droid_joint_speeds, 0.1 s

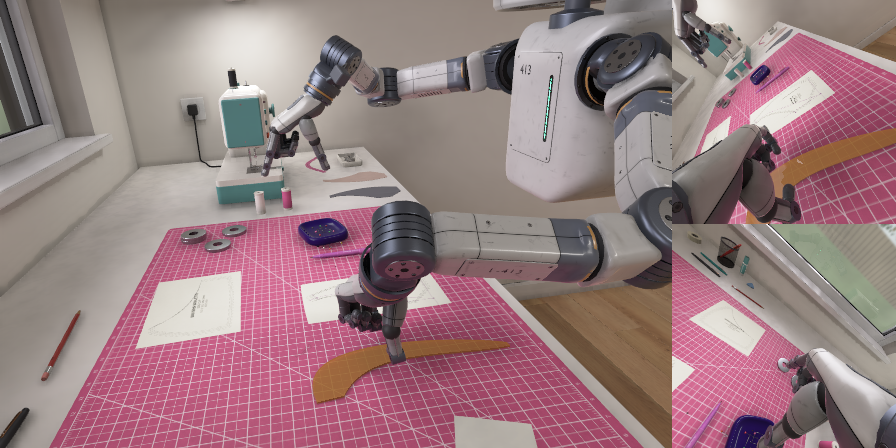R joints 78 36 -66 102 -128 89 -122, 521 -104 177, 0 0 -100, 100 0 0, 72, tips 15 -12 123, 16 105 124, 6 44 75, -10 40 66, -22 39 60. L joints 36 49 -26 77 90 -89 -75, 440 265 21, 0 0 -100, -12 99 0, 28, tips 16 -17 107, 16 -77 107, 6 -44 74, -10 -40 66, -22 -39 59. Torso joints 580. Camera 550 739 391, -11 -92 -37, -99 14 -6

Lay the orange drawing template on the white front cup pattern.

[0.00, 0.00, 0.00, 0.00, 0.00, 0.00, 0.00, 0.25, 0.000, 0.000, 0.000, 0.000, 0.000, 0.000, 0.000, 0.000, 0.000, 0.000, 0.000, 0.000, 0.000, 0.000, 0.000, -0.06, -0.03, -0.01, -0.03, -0.03, 0.07, -0.05, 0.70, 0.000, 0.000, 0.000, 0.000, 0.000, 0.000, 0.000, 0.000, 0.000, 0.000, 0.000, 0.000, 0.000, 0.000, 0.000, 0.000]
